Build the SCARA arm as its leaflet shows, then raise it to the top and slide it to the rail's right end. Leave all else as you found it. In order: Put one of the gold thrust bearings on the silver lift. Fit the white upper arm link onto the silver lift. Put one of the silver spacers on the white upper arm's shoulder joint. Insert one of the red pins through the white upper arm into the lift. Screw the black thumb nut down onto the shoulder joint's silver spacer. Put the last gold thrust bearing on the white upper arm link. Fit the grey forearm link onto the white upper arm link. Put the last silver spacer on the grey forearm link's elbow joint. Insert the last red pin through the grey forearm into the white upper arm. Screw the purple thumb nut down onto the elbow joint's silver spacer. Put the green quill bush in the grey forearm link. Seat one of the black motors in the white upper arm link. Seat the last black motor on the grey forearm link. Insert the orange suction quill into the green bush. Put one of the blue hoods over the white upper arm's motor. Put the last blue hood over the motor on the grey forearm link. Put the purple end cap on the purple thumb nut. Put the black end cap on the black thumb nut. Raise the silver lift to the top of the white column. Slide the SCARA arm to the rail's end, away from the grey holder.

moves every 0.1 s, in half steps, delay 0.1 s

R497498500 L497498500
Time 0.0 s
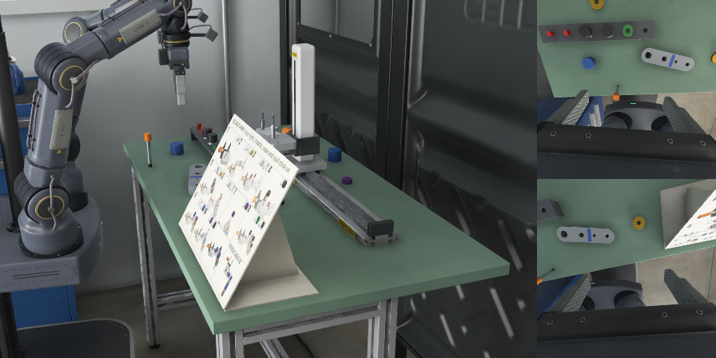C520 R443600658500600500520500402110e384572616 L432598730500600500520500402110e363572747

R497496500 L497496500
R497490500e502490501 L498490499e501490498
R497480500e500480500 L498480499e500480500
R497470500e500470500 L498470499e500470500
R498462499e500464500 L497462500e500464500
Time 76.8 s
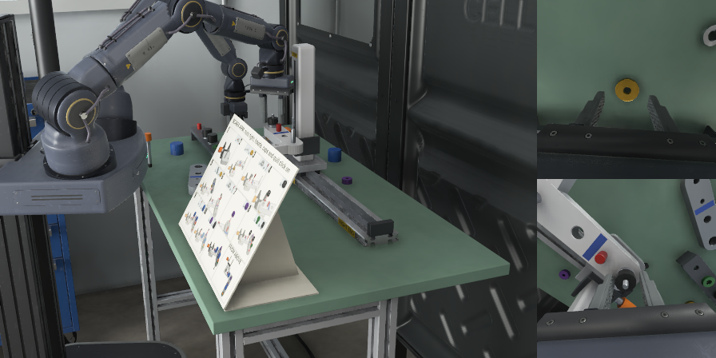C520 R501627695500600500407500537037e448544641 L472660766500600500533500406063e433536749

R498498496500454500500
R498498499500412500500
R498498499500390500500
R498498496500384500500
R498498496500384500500
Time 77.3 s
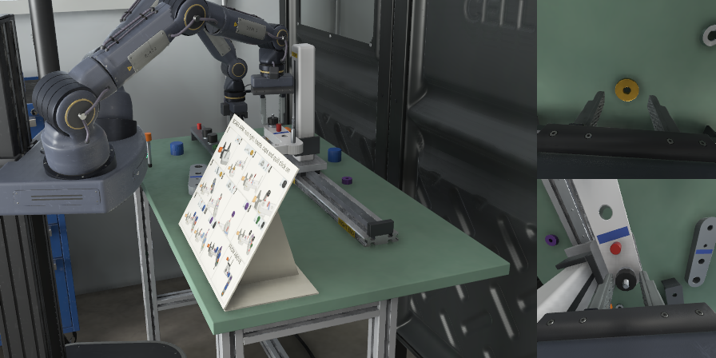C520 R501627695500600500406500466037e451545639 L472660766500600500533500406063e433536748

R497498497500382500500
R498498499500384500500e521514481
R498500499500384500500
R500500497502384501500
R497498497502384501500
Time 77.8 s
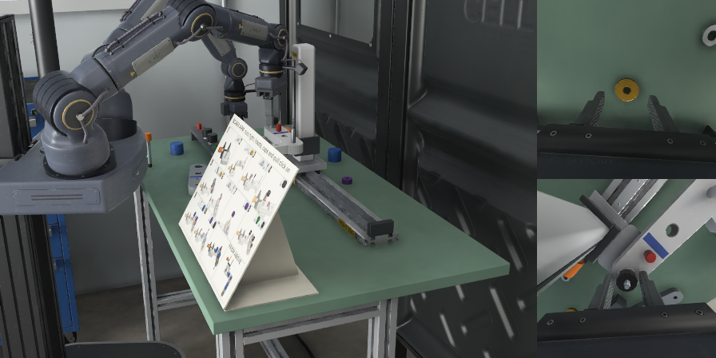C520 R501627695500600500493500400037e455547634 L472660766500600500533500406063e433535749

R497498497500386500500
R497498497500384500500
R497500497500384500500
R498498499501386498500
R497498497500384500500
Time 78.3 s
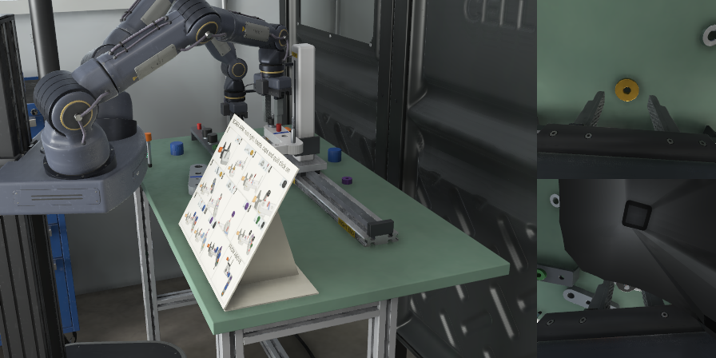C520 R501627695500600500576500435037e458549631 L472660766500600500533500406063e433536749

R498498496500386500500
R498498499500386500500e515520489
R498498499500386500500
R498498499500386500500
R497500497500386500500
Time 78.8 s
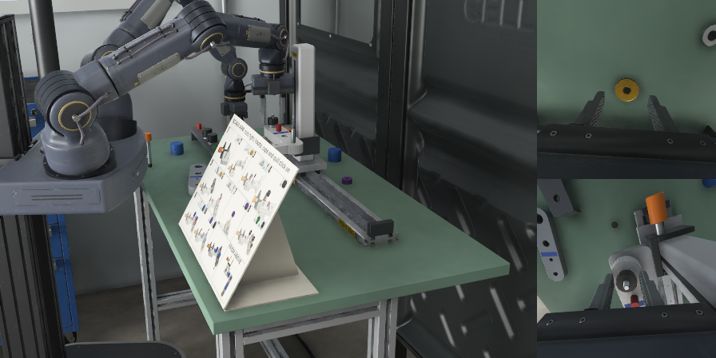C520 R501627695500600500595500532037e461553629 L472660766500600500533500406063e433535749

R497498497500384500500
R497498497500392500500
R498498499503430500500
hold
R498498496500496500500
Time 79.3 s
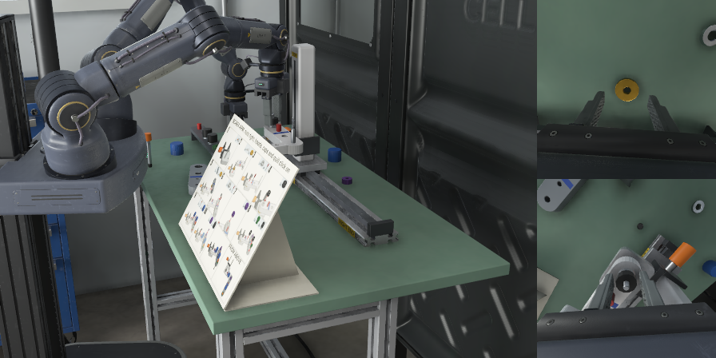C520 R501627695500600500549500587037e462555627 L472660766500600500533500406063e433535749

R497498497500500500479
hold
hold
hold
R498498499500508500500
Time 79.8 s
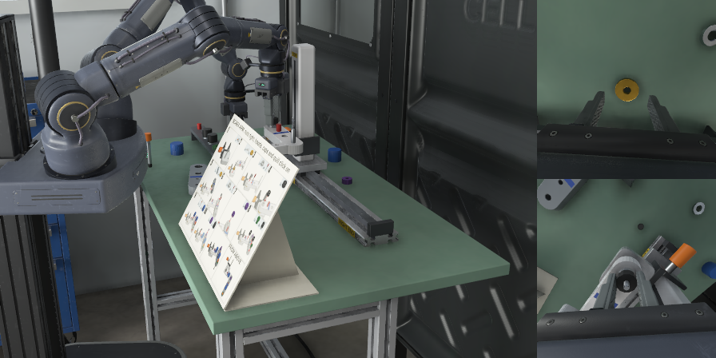C520 R501627695500600500550500587028e462555627 L472660766500600500533500406063e433535749

R498498499500546500500
R498498499500588500500
R497498497498610499500e494494508
R497498497498614499500
R497498497500614500500
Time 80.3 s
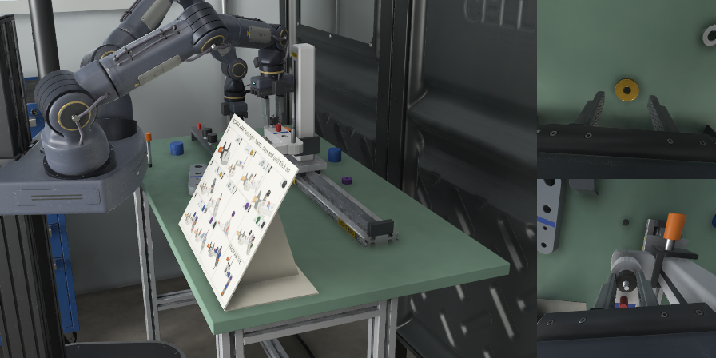C520 R501627695500600500597500522028e461553628 L472660766500600500533500406063e433536749

R497498497500614500500
R497498497500616500500
R497498497500616500500
R497498497500616500500
R497498497500614500500
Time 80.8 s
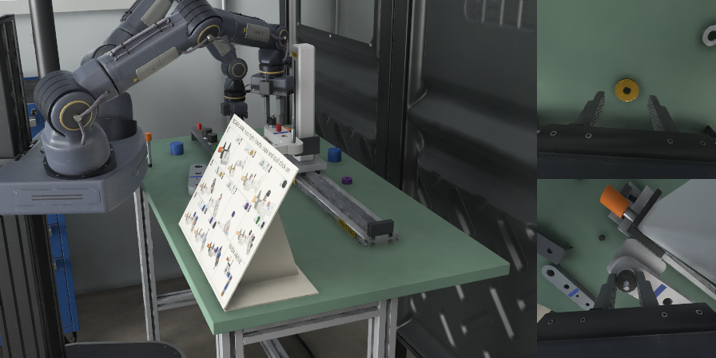C520 R501627695501600500576500435028e458549631 L472660766500600500533500406063e433535749

R497498497500618500500e491498511
R497498497500616500500
R496498499500616500500
R496498499500614500500
R496498499500618500500
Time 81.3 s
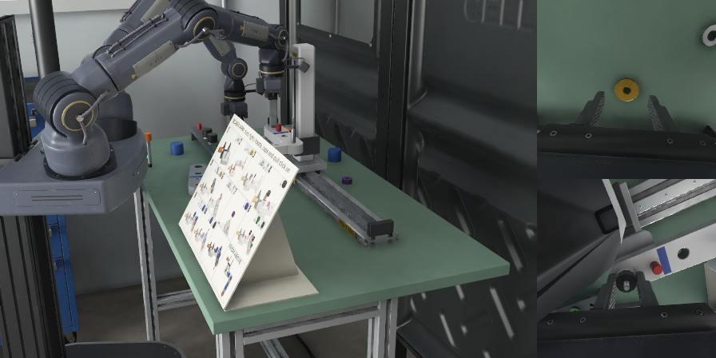C520 R501627694500600500482500402028e455547634 L472660766500600500533500406063e433536748

R496496499500616500500
R496496499500614500500
R496496499500616500500
R496496499500616500500
R496496499500614500500
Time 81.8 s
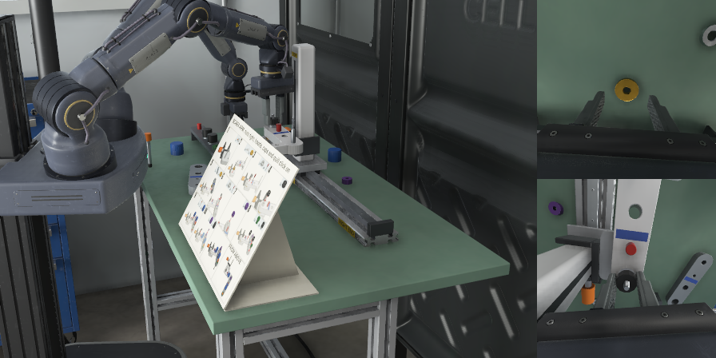C520 R501627694500600500406500465028e450545639 L472660766500600500533500406063e433536748

R496496499500618500500e491500514
R497496500500610500500
R497496500500570500500
R497496500500526500500
hold
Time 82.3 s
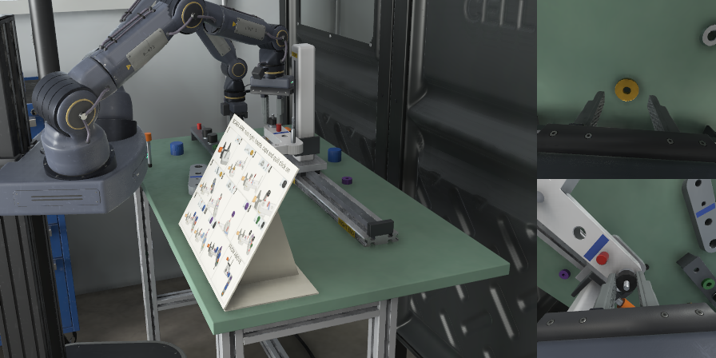C520 R501627694500600499407500537028e448544641 L472660766500600500533500406063e433536748

hold
R497496500502498501514
R497496500502498501509
hold
hold
R498500496500492500500
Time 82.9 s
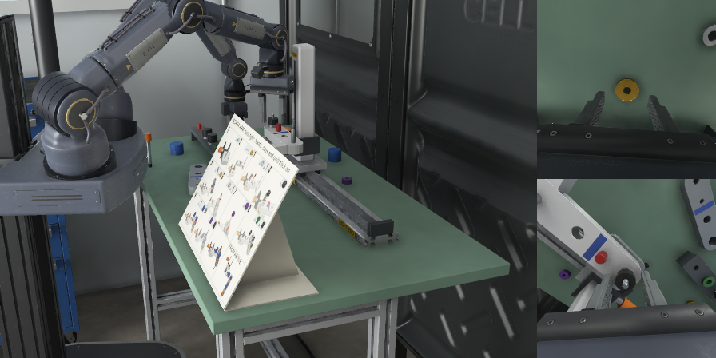C520 R501627695500600500407500537037e448544641 L472660766500600500533500406063e433536749

R498500496500454500500
R498498496500412500500
R498498499500390500500
R500498497500386500500
R497498497502384501500
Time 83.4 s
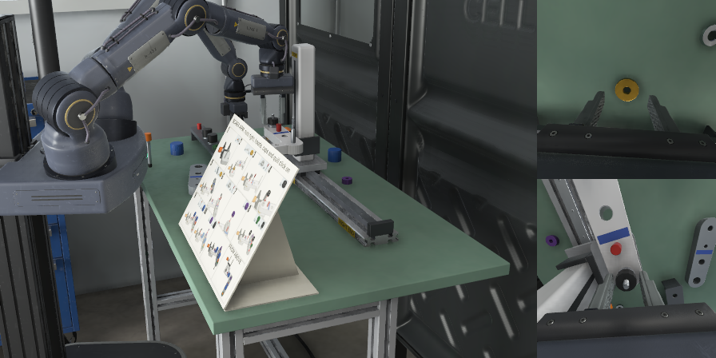C520 R501627695500600499406500466037e451545639 L472660766500600500533500406063e433536748

R497498497502384501500
R497498497500384500500
R497498497500386500500
R497498497500384500500e520514483
R498500499502386501500
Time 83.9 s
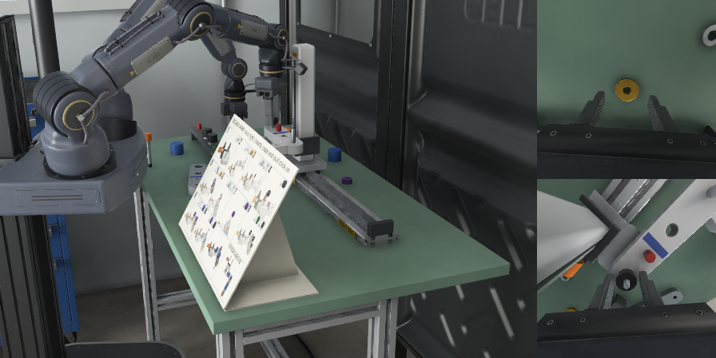C520 R501627695500600499482499402037e454547635 L472660766500600500533500406063e433536748

R500500497500384500500
R497498497500386500500
R496498499500382500500
R497498497502384501500
R498498499502386501500
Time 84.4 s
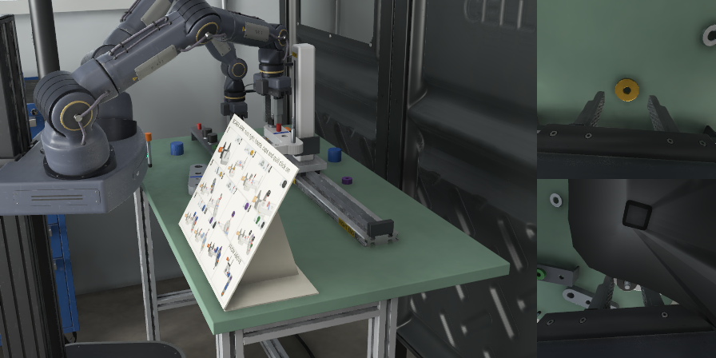C520 R501627695500600500582500443037e458550631 L472660766500600500533500406063e433536748

R500498497501386498500
R498498499501384498500
R497498497500384500500
R497500497500384500500e515520491
R497500497500384500500
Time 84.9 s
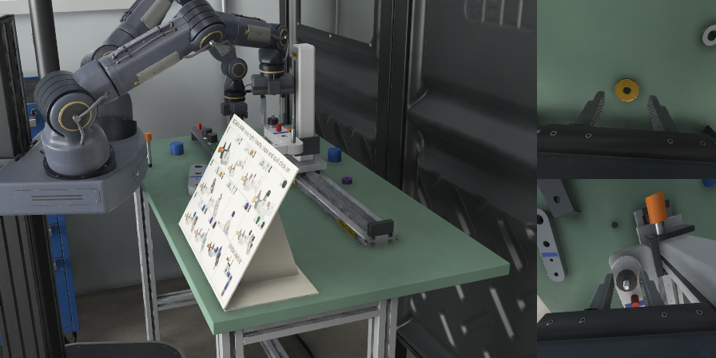C520 R501627695500600500595500532037e461553629 L472660766500600500533500406063e433536748

R498498496500384500500
R498498499501390498500
R498498499501432498500
R497498497500474500500
hold
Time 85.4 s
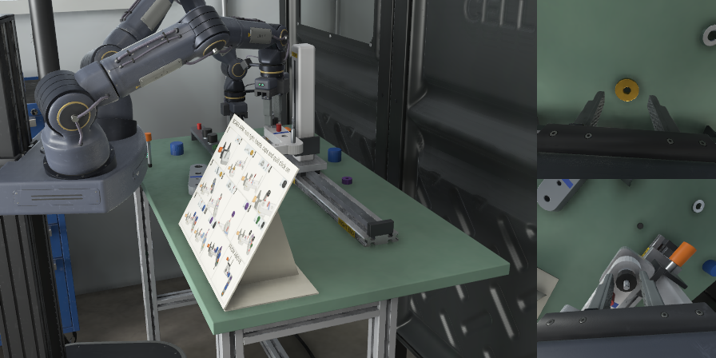C520 R501627695500600500549500587037e462555627 L472660766500600500533500406063e433536749

R497498497500500500479
hold
hold
hold
R498498499
hold
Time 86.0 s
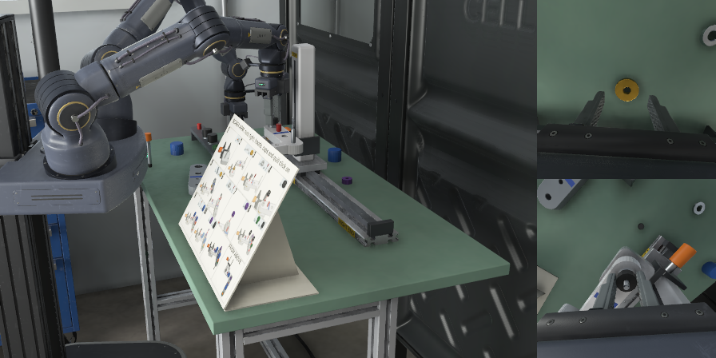C520 R501627695500600500549500587028e462555627 L472660766500600500533500406063e433535749

R498498499500508500500
R498498499500546500500
R498498499500588500500
R497498497500612500500e495494506
R497498497500614500500
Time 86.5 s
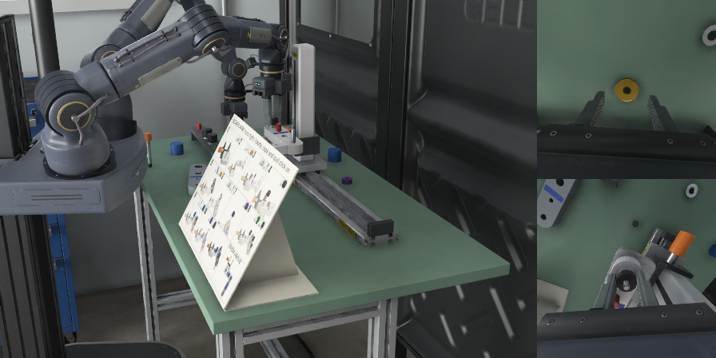C520 R501627695500600500581500559028e461553628 L472660766500600500533500406063e433536749

R497498497500614500500
R497498497500616500500
R497498497500614500500
R497498497500616500500
R497498497500616500500
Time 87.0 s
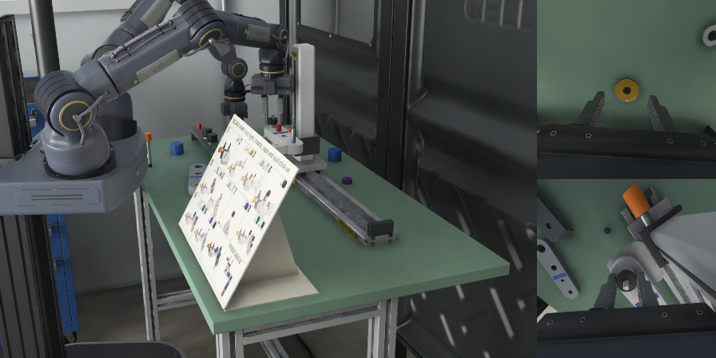C520 R501627695500600500592500461028e458550631 L472660766500600500533500406063e433535749

R497498497500614500500
R497498497500616500500e493498512
R497498497500616500500
R496498499500614500500
R496498499500614500500
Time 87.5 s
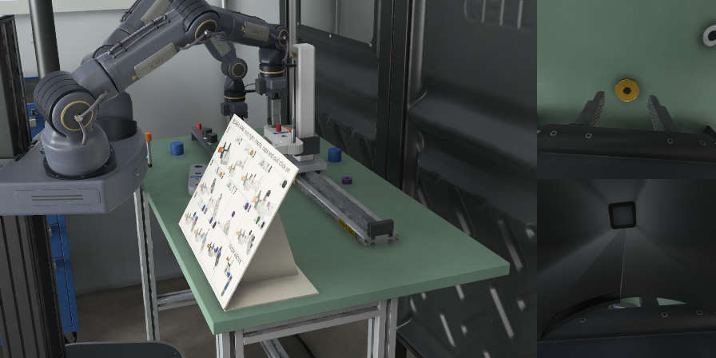C520 R501627695501600500512500401028e455547633 L472660766500600500533500406063e433536748

R496498499500614500500
R496498499500616500500
R496498499500614500500
R496498499500614500500
R496498499502614501500
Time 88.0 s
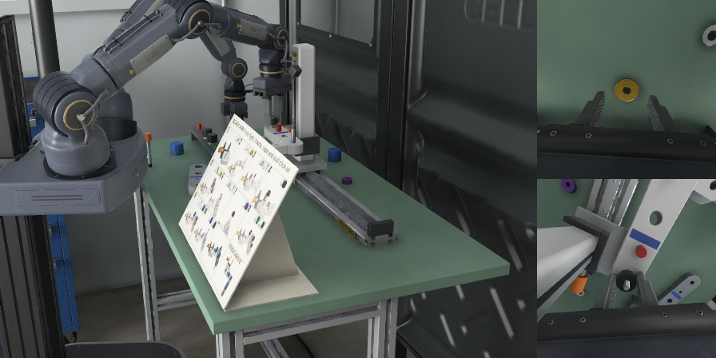C520 R501627694501600500421500439028e451545638 L472660766500600500533500406063e433536748

R496498499502614501500e491500514
R496498499500614500500
R497498500500606500500
R497498500502568501500
R497498500500526500500
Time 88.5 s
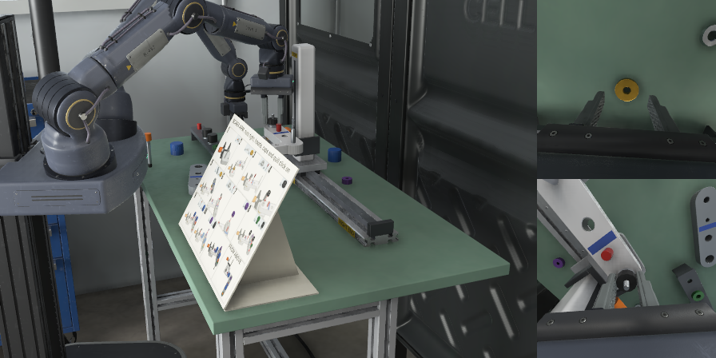C520 R501627694500600500405500532028e448544641 L472660766500600500533500406063e433536748

hold
hold
R497498500502500501515
R497498500502500501509
hold
hold
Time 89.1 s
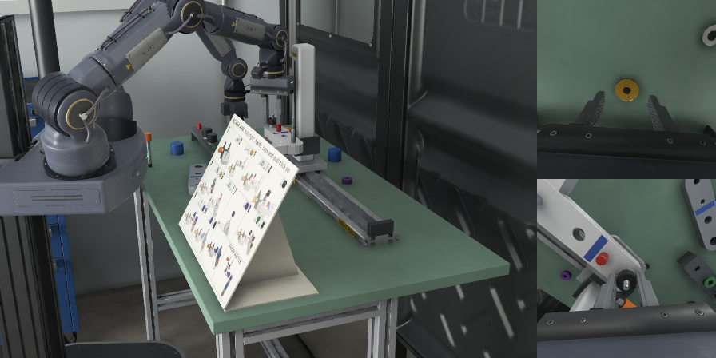C520 R501627695500600499407500537036e448544642 L472660766500600500533500406063e433536748

R498498496500490500500
R498498496500454500500
R498498496500412500500
R500498497500392500500
R498498499502388501500
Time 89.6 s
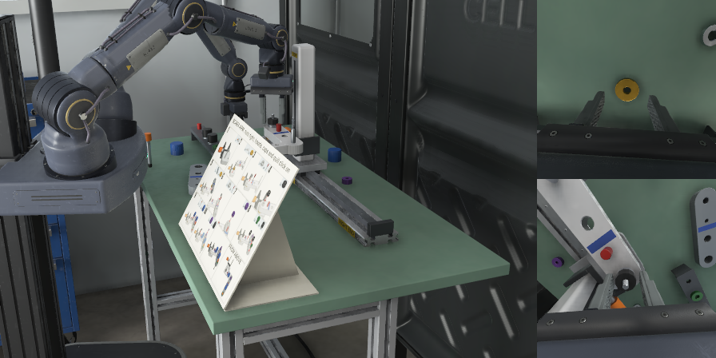C520 R501627695500600499400500496037e450545640 L472660766500600500533500406063e433536748

R497498497502386501500e521510481
R498498496500386500500
R498498496501384498500
R498500499500388500500
R498498499500388500500
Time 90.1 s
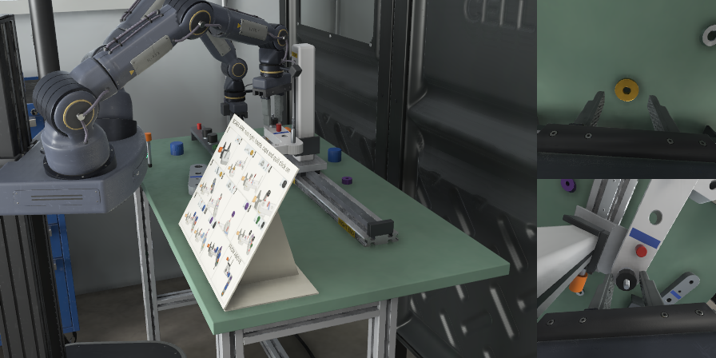C520 R501627694500600500451500413037e454546635 L472660766500600500533500406063e433536748

R497498497500386500500
R498498496500386500500
R497498497500388500500e517516486
R498500499500388500500
R497500497500388500500
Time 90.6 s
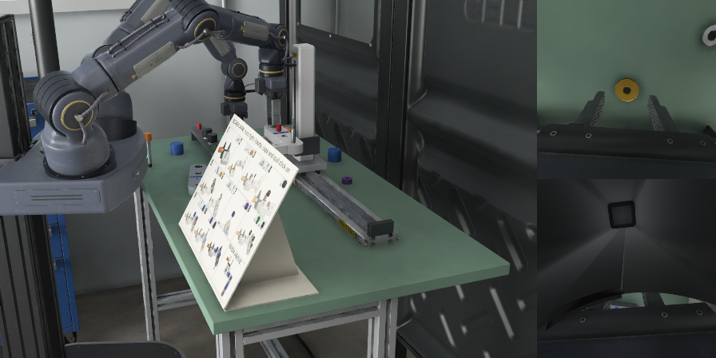C520 R501627695500600500549500413037e458549632 L472660766500600500533500406063e433536749

R497498497500386500500
R497498497500388500500
R498498499500388500500
R498498499500386500500
R498498499500384500500
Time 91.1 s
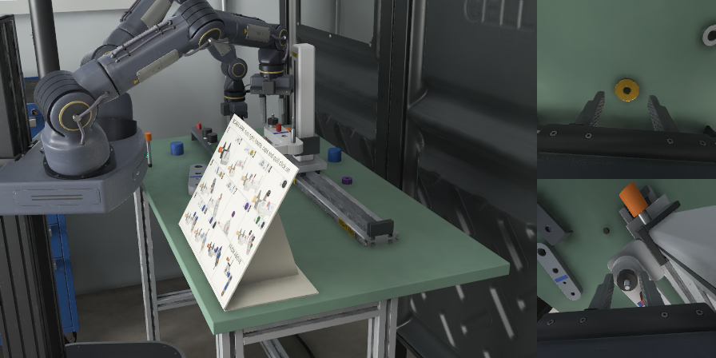C520 R501627695500600500600500506037e460552629 L472660766500600500533500406063e433536749

R497500497502386501500
R497500497502386501500e515522489
R498498496501392498500
R498498499501430498500
hold
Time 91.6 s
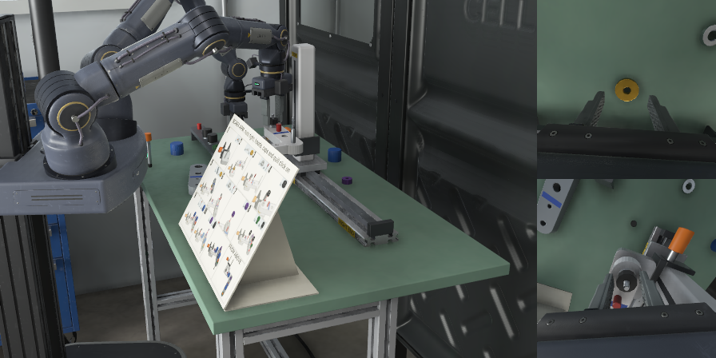C520 R501627695500600500559500581037e463555627 L472660766500600500533500406063e433536749

hold
R497498497500500500479
hold
hold
hold
hold
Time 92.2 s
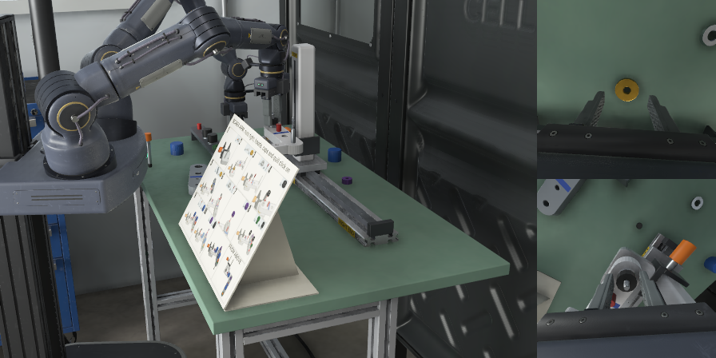C520 R501627695500600500555500584029e463555627 L472660766500600500533500406063e433536749

hold
R498498499500508500500
R498498499500546500500
R498498499500588500500
R498498496500612500500
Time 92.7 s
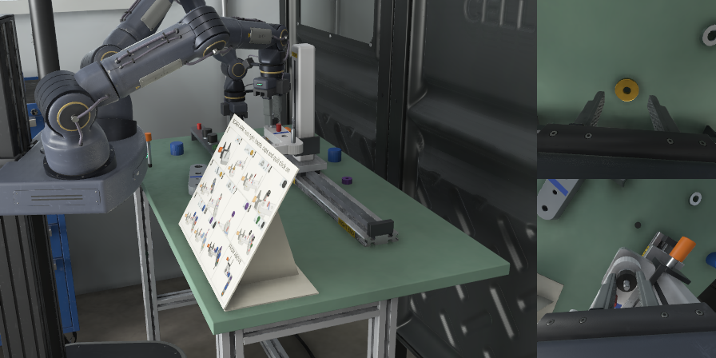C520 R501627695500600500579500562028e462554628 L472660766500600500533500406063e433536749

R498498496500614500500
R497498497500614500500
R497498497500614500500e493494512
R497498497499614502500
R497498497499614502500
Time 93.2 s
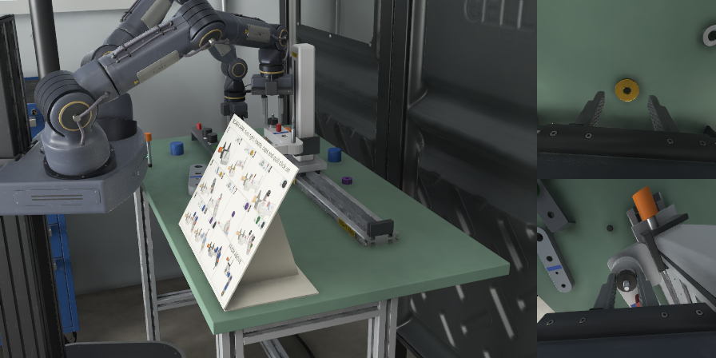C520 R501627695500600501597500474028e459551630 L472660766500600500533500406063e433536748

R495498496500616500500
R495498496500614500500
R495498496499614502500
R494498498499612502500e493498512
R494498498500588500500
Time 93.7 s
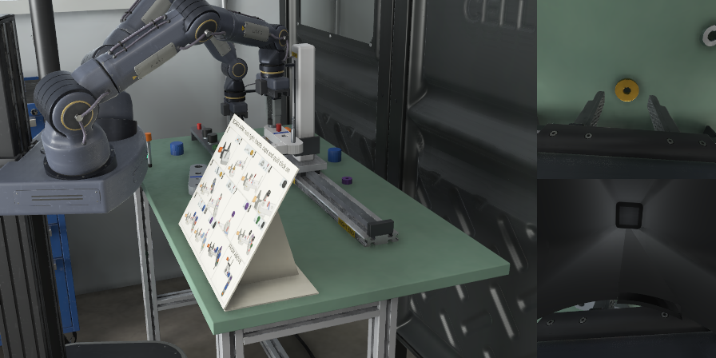C520 R501627695501600500518500402028e456548633 L472660766500600500533500406063e433535748

R494498498500566500500
R494496498499554502500
R496496499500552500500
R496496499500552500500
R496496499500554500500
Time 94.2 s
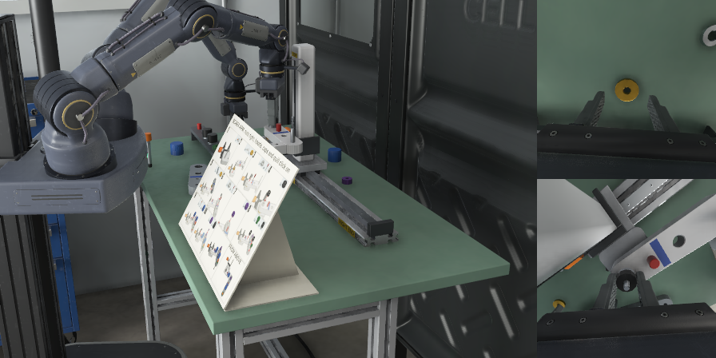C520 R501627694500600500466500406028e454546635 L472660766500600500533500406063e433535749

R496496499500554500500
R498498499500552500500 L498498499
R500498497500552500500
R500498497500550500500
R497498497500534500500
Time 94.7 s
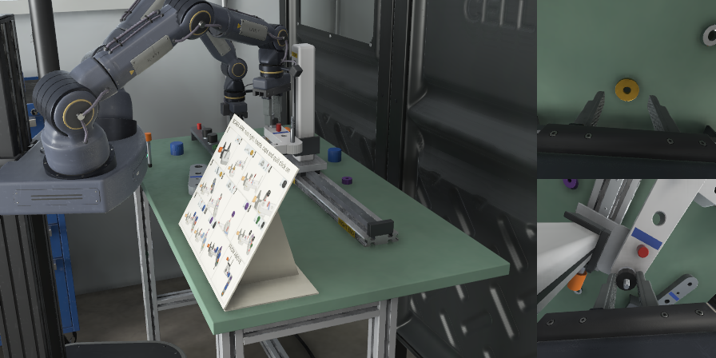C520 R501627695500600500429500430028e453546637 L472660766500600500533500406063e433535749

R497498497500516500500
hold
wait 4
R495496496
hold
hold
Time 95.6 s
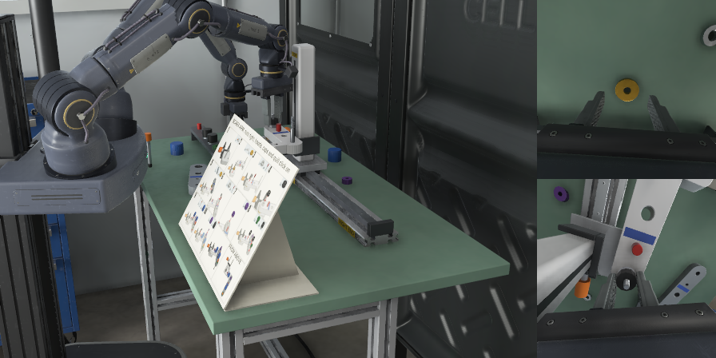C520 R501627695500600500425500434028e452545637 L472660766500600500533500406063e433535749

hold
L497504497
L497514497
L497528497
L500538497500498497500
L500534497
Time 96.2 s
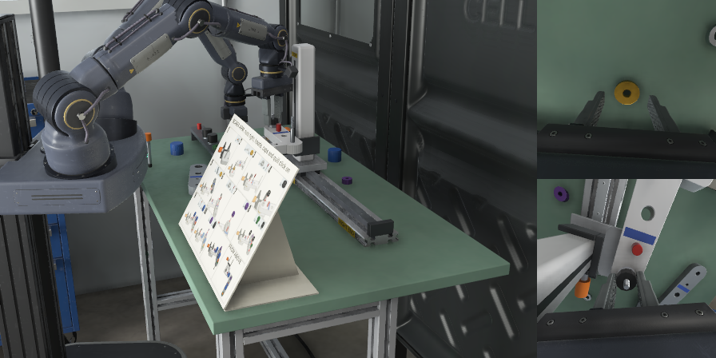C520 R501627695500600500425500434028e452545637 L472666766500600500533500406063e435539750

L497522497
hold
hold
hold
R495496496500502500515 L498498499500500500467
R495496496500502500511
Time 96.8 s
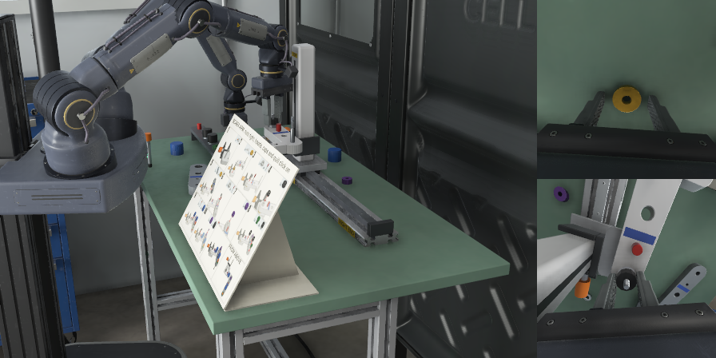C520 R501627695500600500425500434029e452545637 L472669766501600500534500406063e436541751

hold
hold
hold
hold
hold
hold
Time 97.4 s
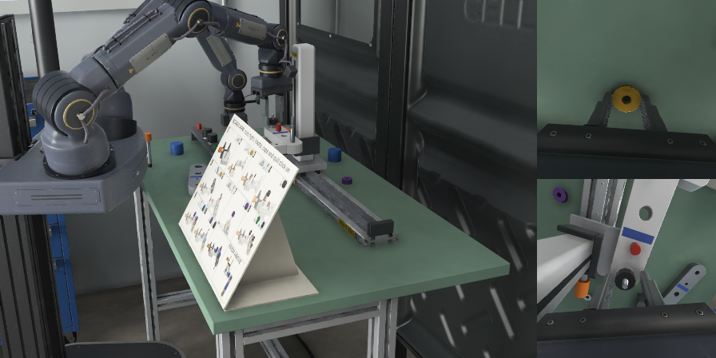C520 R501627694500600500424500435039e452545637 L472669766501600500534500406040e436541751

R498490499
R498476499
R497456497 L500492497
R491436498 L498480496
R473440496500502500500 L501460486500502500500
R448464494 L507440469500504500500
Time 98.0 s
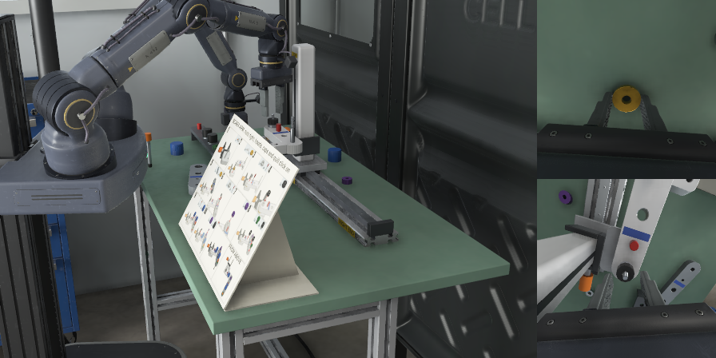C520 R500617695500600500424500435039e449540635 L472667766501600500533500406040e435538749

R427500491500510500533 L517426452502504501500e481452466
R411530489500524500500 L521420437502506501500
R401552488500534500500e468462489 L526420428500506500500
R401562485500536500500 L525424422500506500500
R409566484500536500500 L527430421500506500500
